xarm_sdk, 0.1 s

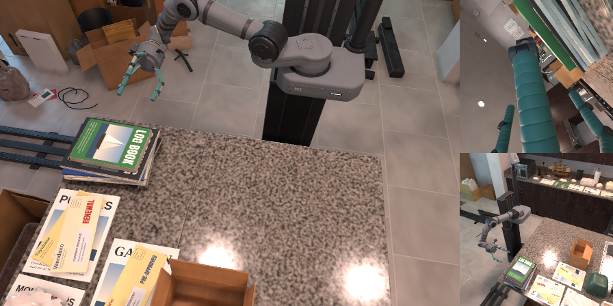R 286 -579 1071, 100 -3 0, 0 0 -100, 128. Base. Camera 1024 -113 1933, -53 -9 -84, -18 98 0
arm.set_servo_cartesian([286.3, -579.4, 1071.0, -90.1, 0.0, -91.9])
arm.set_gripper_position(849)
base.move(0.0, 0.0, 0.0)

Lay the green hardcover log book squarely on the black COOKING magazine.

finish()
